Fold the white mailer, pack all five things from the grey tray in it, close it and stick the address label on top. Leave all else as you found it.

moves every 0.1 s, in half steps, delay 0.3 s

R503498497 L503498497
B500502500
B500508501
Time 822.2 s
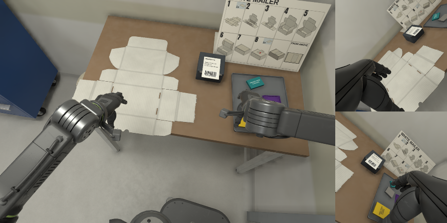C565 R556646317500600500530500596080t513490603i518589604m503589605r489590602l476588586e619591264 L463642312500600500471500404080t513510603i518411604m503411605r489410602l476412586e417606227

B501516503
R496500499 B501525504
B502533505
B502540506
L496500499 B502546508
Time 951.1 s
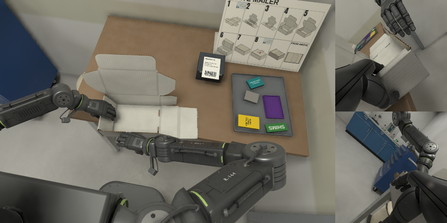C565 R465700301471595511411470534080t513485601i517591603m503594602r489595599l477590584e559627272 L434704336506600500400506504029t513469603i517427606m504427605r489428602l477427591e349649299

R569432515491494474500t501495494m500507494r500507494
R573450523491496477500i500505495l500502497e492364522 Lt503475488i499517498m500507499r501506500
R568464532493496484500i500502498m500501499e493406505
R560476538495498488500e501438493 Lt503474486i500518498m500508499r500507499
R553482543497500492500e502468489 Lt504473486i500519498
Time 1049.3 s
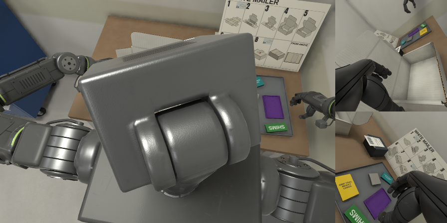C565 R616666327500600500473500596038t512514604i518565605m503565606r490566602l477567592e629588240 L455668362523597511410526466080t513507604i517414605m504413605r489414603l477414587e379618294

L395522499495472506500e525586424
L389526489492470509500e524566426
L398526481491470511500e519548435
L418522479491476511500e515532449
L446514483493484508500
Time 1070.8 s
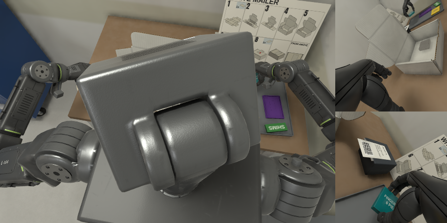C565 R587684369501600501452500588042t513513604i520568605m505568605r492535548l482534544e623633278 L427674361515598510420518443080t513507604i517414605m504413605r489414603l477414587e386643274

R380494431499464502500
R375498437499462502500t500522495m500489497r500501499l500501499
R373498446499462502500
R369498459499460502500
R369496474499460502500
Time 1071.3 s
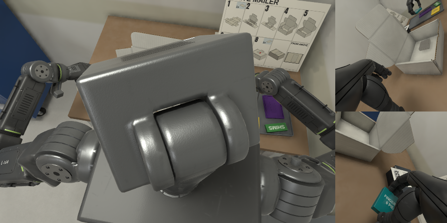C565 R562682354501600501433500574042t513513604i520568605m505568605r492535547l482534543e622634278 L427674361514598511420518443080t513507604i517414605m504413605r489414603l477414587e386643274

R370498491499458502500
R374498508499456502500
R378498522499454502500
R382498530502454501500
R379500533502460501500
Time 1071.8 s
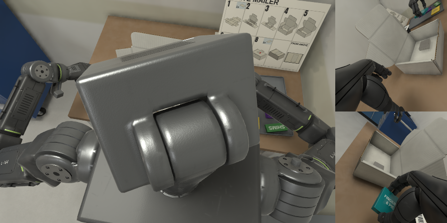C565 R536682347500600500414500552042t512513604i520568605m505568605r492535547l482535543e611643291 L427674361514598511420518443080t513507604i517414605m504413605r489414603l477414587e386643274

R376506531502468501500
R380528526502480501500
R394556519e405522543
R429588512
R462606507
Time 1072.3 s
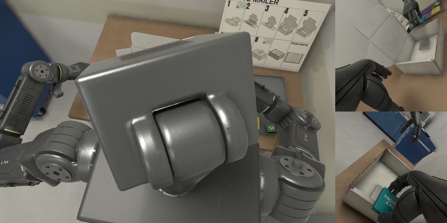C565 R510683354500600499403500525042t512513604i520568605m505568605r492535547l482535543e591647309 L427674361514598511420518443080t513507604i517414605m504413605r489414603l477414587e386643274

R490594502
R503570500t502522495r499501500
R507538498
hold
R503506497
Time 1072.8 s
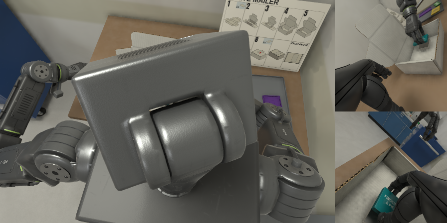C565 R498700356500600499402500522042t512513604i520568605m505568605r492535547l482535543e580653309 L427674361514598511420518443080t513507604i517414605m504413605r489414603l477414587e386643274

hold
hold
Rt502516497i499491499m500492498
Rt501506500i500497500m500497500
Rt500499500i500501500m500501500
Rt500499500i500501500m500501500
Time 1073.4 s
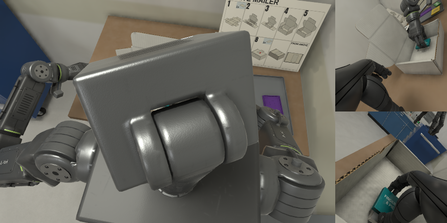C565 R498704356500600500403500523045t512511604i520569605m505569605r491536547l482535543e580654308 L427674361515598511420518443080t513507604i517414605m504413605r489414603l477414587e386643274

Rt500499500i500502500m500502500
Rt500498500i500502500m500502500
Rt500493500i500506500m500505500r500499501l500500501
Rt500492500i500506500m500506500
Rt500495500i500504500m500504500r500498505l500499503
Ri500501500r500499504l501498505
R501494498
R500468497r500500502l500500503
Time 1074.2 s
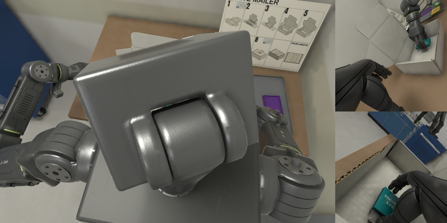C565 R498704356500600500403500523060t512503604i520576605m505576605r491535549l481534544e580654308 L427674361515598511420518443080t513507604i517414605m504413605r489414603l477414587e386643274

R501438496l500500501
R507406495r500500502l500500501
R521390491l501500501
R551406481500498500500r500500502
R586434471
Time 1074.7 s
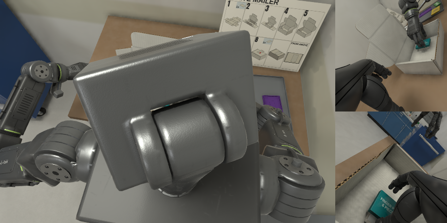C565 R498696356500600500403500523060t512503604i520576605m505576605r491534553l482533549e582651310 L427674361515598510420518443080t513507604i517414605m504413605r489414603l477414587e386643274

R612464462l500500501
R627480459r500500501
R633492456498498499500
R634496457
R636500461498496499500
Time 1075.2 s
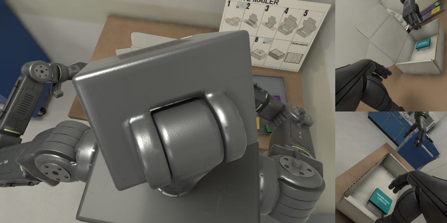C565 R515683351499600501402499522060t512503604i520576605m505576605r491534555l482533550e598646304 L427674361515598511420518443080t513507604i517414605m504413605r489414603l477414587e386643274

R638500468
R640500475
R640500481
R639502485
R635506490
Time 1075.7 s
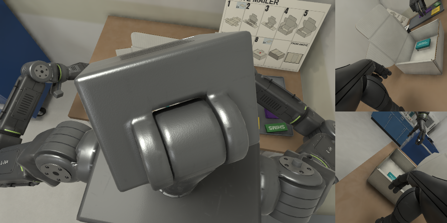C565 R542682344500600500402500520060t512503604i520576605m505576605r491534556l482533550e616638287 L427674361515598511420518443080t513507604i517414605m504413605r489414603l477414587e386643274

R632510497498498499500
R629512503e524466466
R631514507
R635514508500500500500
R637516509
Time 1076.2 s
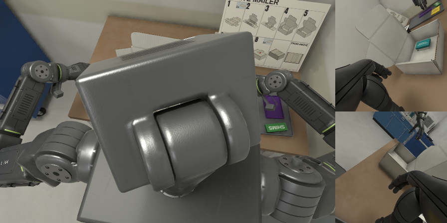C565 R570684343500600500402500520060t512503604i520576605m505576605r491534556l482533550e625630275 L427674361515598511420518443080t513507604i517414605m504413605r489414603l477414587e386643274

R637520512
R633522520
R631524526e490504536
R628526529e487496552
R620526526500498497500e485490564
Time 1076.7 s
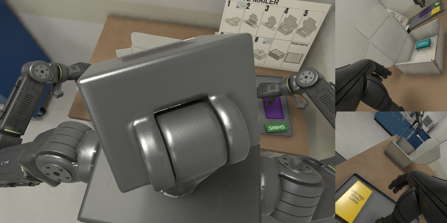C565 R598687346499600500402499520060t512503604i520576605m505576605r491534556l482533550e626628273 L427674361514598511420518443080t513507604i517414605m504413605r489414603l477414587e386643274

R587516519e487490552
hold
R516500503
hold
hold
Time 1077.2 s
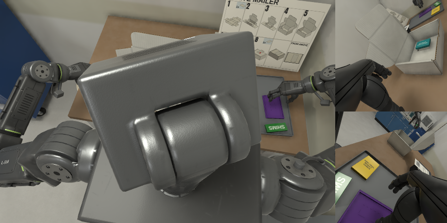C565 R620692351499600500402499519060t512503604i520576605m505576605r491534556l482533550e624627283 L427674361514598511420518443080t513507604i517414605m504413605r489414603l477414587e386643274

hold
R503530500t500506500i500495500m500495500e491508516
R507560501t500512500i500490500m500489500e481518528
R509576502t500512500i500489500m500488500
R509568502t500511500i500489500m500488500
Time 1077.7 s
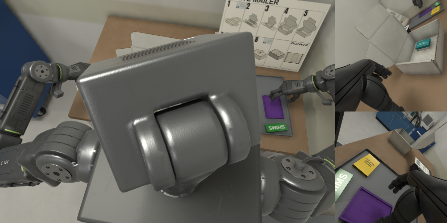C565 R620693351500600500402500519058t512504604i520574606m505575605r491534556l482533550e623627283 L427674361514598511420518443080t513507604i517414605m504413605r489414603l477414587e386643274

R503550500t500509500i500492500m500495500
R500532497t500502500i500494500m500494500
R497522497t500503500i500496500
R496516499t500503499i500497499m500497499
R496510499t501515496i499492498m500494497r500500498l500500498
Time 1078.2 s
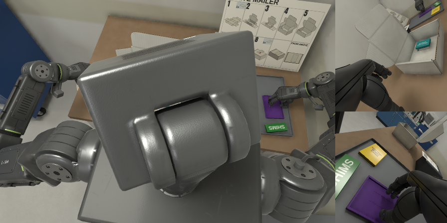C565 R622706352499600500402500519027t512519605i520559606m505560606r491534556l482533550e618632289 L427674361514598511420518443080t513507604i517414605m504413605r489414603l477414587e386643274

Rt500501500i500499500m500499500r501500500l501500500
Rt501507498i500497499m500496499r500500499l500500499
Rt501506499i500498500r500500498l500500498
Rt500504499i500499500l501500498
Rt499492502i501505501m500504501r500500502l500500501
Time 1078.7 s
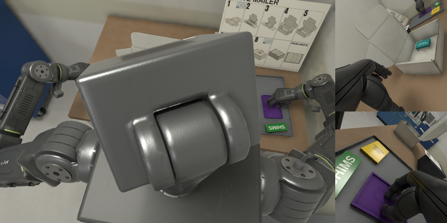C565 R621707352500600500402500519014t513527603i519553604m505554604r492534555l482533550e618633290 L427674361514598511420518443080t513507604i517414605m504413605r489414603l477414587e386643274

R494502500i501506502m500505502r500500502
R500500497i501507502
R501500498t500495502r500500501
Rt500496501i501506501
hold
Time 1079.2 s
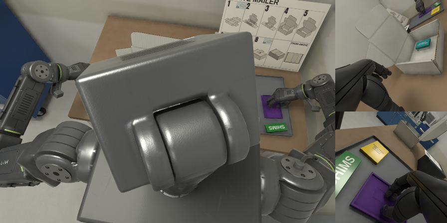C565 R621707352500600500402500519018t513524604i520554605m505556605r492534555l482533550e618633290 L427674361514598511420518443080t513507604i517414605m504413605r489414603l477414587e386643274

hold
R486506498t500497501i500503500 L500498500
R470508501500502500500 L499496502
R458510503500504500500i500501500
R452510506i500498500
R451510508502504501500t501506499i500497500
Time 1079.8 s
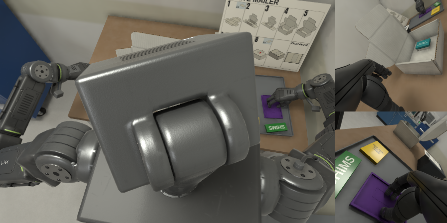C565 R620707352500600500402500519026t512519605i520559606m505557605r492534556l482533550e618633289 L427674361515598511420518443080t513507604i517414605m504413605r489414603l477414587e386642274

R452510509500504503500t501510499i500497500
R452510509500504503500t501512498
R452510509500504503500t501513498i499500500
R454510511500504503500t502514498
R454508511500504503500t502512498
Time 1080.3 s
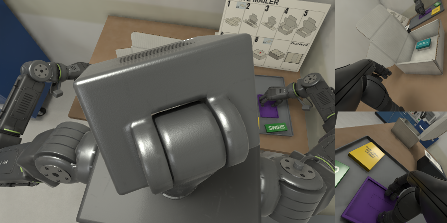C565 R611707354501600500402501522030t512514605i520556605m505557605r492534556l482533550e619633287 L426674361515598511420518443080t513507604i517414605m504413605r489414603l477414587e386642275

R452506509500504503500
R454506508i500503501
R466504505t500501500m501503501
R482504500500502500500t499495501i501505501
Rt499494501i501506501m501504501
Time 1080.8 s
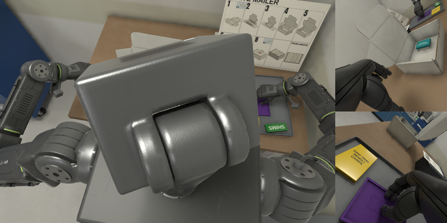C565 R602707357500600500403500525013t514528603i519553604m505555604r492534556l482533550e618634287 L427674362514598511420518443080t513507604i517414605m504413605r489414603l477414587e386642275

Rt499494501i501506501
Rt499495501i501506501m500503501
Rt499495501
hold
R500496497t500495501i501505501e503492503
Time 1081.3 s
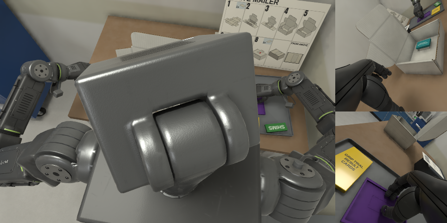C565 R598707357500600500403500526019t513524604i520556605m506557605r492534556l482533550e618635287 L426674362514598511420518443080t513507604i517414605m504413605r489414603l477414587e386642274

R500482497t500495501i501506501
R508462497500496500500t500495501m499501501
R521446497500490500500t500500501i500499500m499499500
R535438496500482500500t500502500i499496500m500498500
R546440495500478500500
R541452495500478500500t500502499
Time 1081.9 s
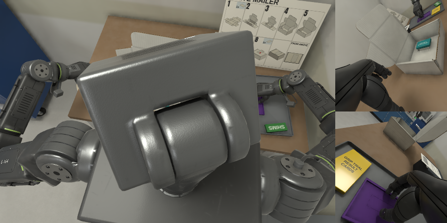C565 R600703357500600500403500524028t512519605i521561606m505558606r492534556l482533550e620631286 L427674362514598510420518443080t513507604i517414605m504413605r489414603l477414587e386642274

R527472497
hold
hold
hold
hold
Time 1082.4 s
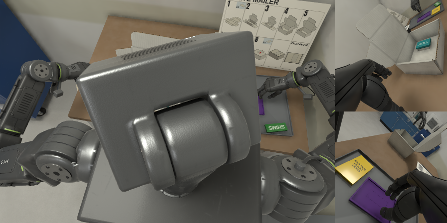C565 R607694357500600500401500512022t513522604i520557606m505557606r492534556l482533550e621628287 L427674362514598511420518443080t513507604i517414605m504413605r489414603l477414587e386642274

Rt500496501i500504501m500497498
Rt499487502i498515502m499486488
Rt500476501i496525500m499480473
Rt500473498i494525497m500485464
Rt501480497i495516496m501495472
hold
Rt500496499m500500495
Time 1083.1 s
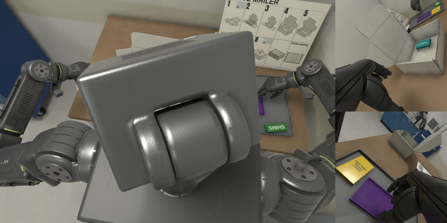C565 R607694357500600500401500512041t512504606i517578607m504538585r492534556l482533550e621628288 L427674362514598511420518443080t513507604i517414605m504413605r489414603l477414587e386642274

Rm500500498
R501500498t500502501i500497501
R505500497500498506500t500508501i500492498
R510502495501496508500t500510498i500488492e495498512
R514506493501494511500t500511494i500489488e494496513
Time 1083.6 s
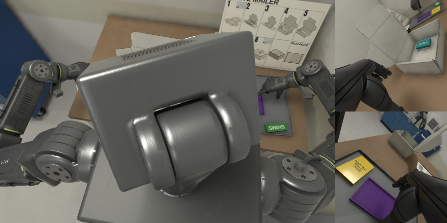C565 R607694357500600500401500512059t513490603i513587605m505537563r492534556l482533550e621628288 L427674362514598511420518443080t513507604i517414605m504413605r489414603l477414587e386642274

R512510495501494508500i500490489e493498518
R510516495502496507500i501490494e493502515
R507522495i501490497e491506516
R505540494500498503500t499497489i500494499e483512520
R504556493t499501488i500495500
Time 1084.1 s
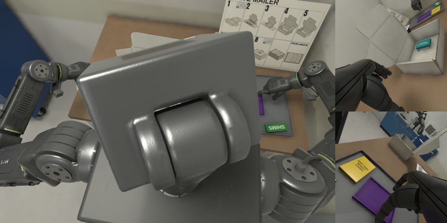C565 R609696356494600500401494508031t513508606i513567592m505537563r492534556l482533550e620628290 L427674362514598511420518443080t513507604i517414605m504413605r489414603l477414587e386642274

R502560494t500509491
R500552497t501511495
R500534497t501510498i500499500
Rt500504499
hold
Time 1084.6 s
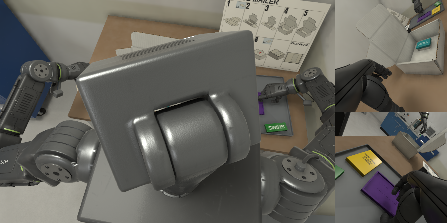C565 R609706355492600500401492507022t513513591i514559592m505537563r492534556l482533550e616632294 L427674362514598511420518443080t513507604i517414605m504413605r489414603l477414587e386642274

Rt500501500
Rt501500500i500498499
R498498499t501506499i501493498m500500498r500500498l501500499
R498500499t500501500i500499500m500499500r500500499l501500500
R497506500t500506499i500496499m500500499r500500499l500500499
R497510503t500500501i499504501m500500501r500500501l500500501
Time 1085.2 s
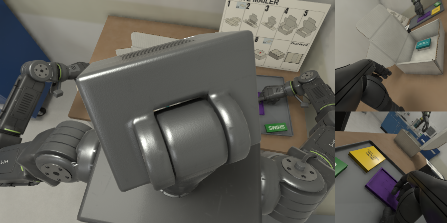C565 R609708355493600500401493507016t514518590i514557591m505537562r492534556l482533550e615633295 L427674362514598511420518443080t513507604i517414605m504413605r489414603l477414587e386642274

R496514502
R496510502501500498500
R497506500t500499500i500501500
hold
hold
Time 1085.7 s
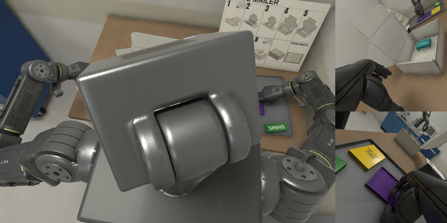C565 R609710356493600500401493507013t514522591i514558591m505536562r492534555l482533550e613635296 L427674362514598511420518443080t513507604i517414605m504413605r489414603l477414587e386642274

hold
R500500497
hold
R500502497
hold
R498502499
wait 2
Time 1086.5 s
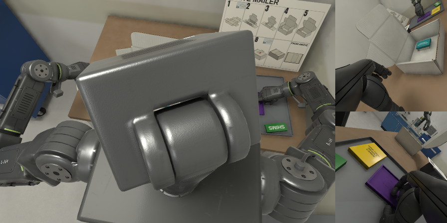C565 R609711356493600500401493507013t514521591i514558591m505536562r492534556l482533550e613635296 L427674362514598511420518443080t513507604i517414605m504413605r489414603l477414587e386642274

Ri500500501
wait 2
Rt500505500i500496501
hold
Ri500495500
Ri501495500
Rt500501500i500495500
Rt500502500i500496501 L501498498
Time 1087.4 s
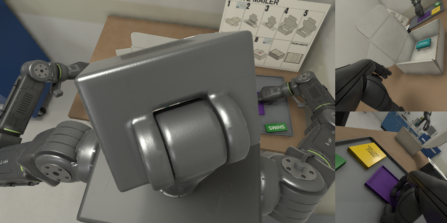C565 R608711356493600500401493507007t514525591i515554592m505536562r492534556l482533550e613635296 L426674362515598511420518443080t513507604i517414605m504413605r489414603l477414587e386642274

Rt500498500i500496501
Ri500496501
Ri500495500
Ri500495500
Rt500503499i500499499
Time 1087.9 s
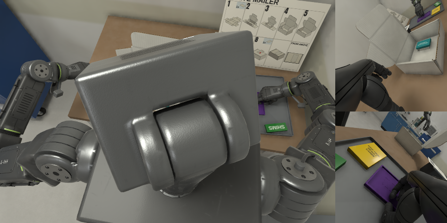C565 R608711356493600500401493508004t514525591i515548592m505536562r492534556l482533550e613635296 L427674362515598511420518443080t513507604i517414605m504413605r489414603l477414587e386642274

Rt501507498i501498498m500500498r500500498l500500498
Rt501509497i501496497m500500497
Rr500500497l501500498
Ri500496499m500500497l501500498
Rt501505498i501495498r500500498
